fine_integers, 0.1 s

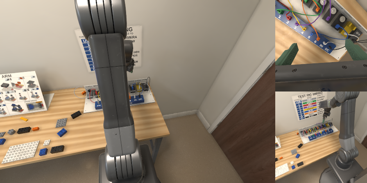R 579 -76 258, 21 4 -98, 66 -74 11, 110. Base. Head -12 44. Camera -88 -17 755, 70 -15 -70, -21 -98 0
57922,-7574,25784,28803,11115,3381,10975,0,0,0,-2086,7692

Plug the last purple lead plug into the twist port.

54768,-4899,25712,30031,6600,4523,11000,-8,2,0,-2069,7669
